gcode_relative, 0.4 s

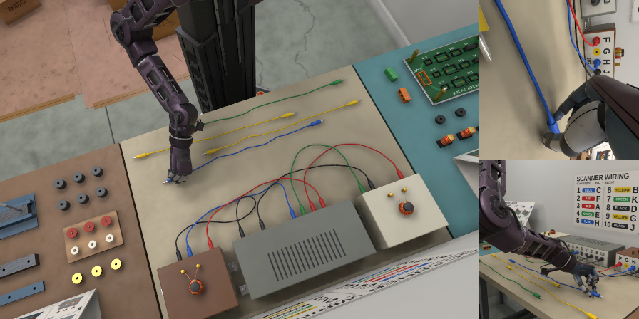R 154 -456 12, -23 -57 -79, 93 -36 -1, 9, tips 13 24 104, 13 55 105, 5 36 62, -8 34 55, -17 33 50. Base. Camera 544 -514 965, -28 23 -93, 72 69 -5

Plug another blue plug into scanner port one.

G91 G1 X-0.1 Y0.6 Z-1.5 A0.0 B0.0 C0.0 S3.6
M100 (thumb) 0.4 5.8 -1.9
M100 (index) 0.9 -5.0 -2.1
M100 (middle) 0.0 0.5 -1.1
M100 (ring) 0.0 0.0 -1.1
